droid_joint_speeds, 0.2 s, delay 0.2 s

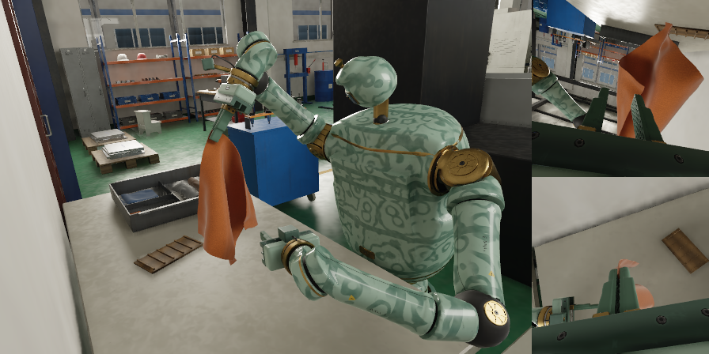R joints 151 22 -99 88 -114 108 35, 563 -92 410, 57 -5 -82, -9 -100 0, 2. L joints 61 33 -40 97 148 -78 -39, 503 34 190, -19 -97 -12, 98 -19 0, 32. Torso joints 211. Base. Camera 868 639 570, -48 -82 -32, -85 53 -7

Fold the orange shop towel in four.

[0.00, 0.00, 0.00, 0.00, 0.00, 0.00, 0.00, 1.00, 0.31, -0.35, -0.16, -0.65, 0.33, -0.55, -0.07, 0.71, 0.000, 0.000, 0.000, 0.00]
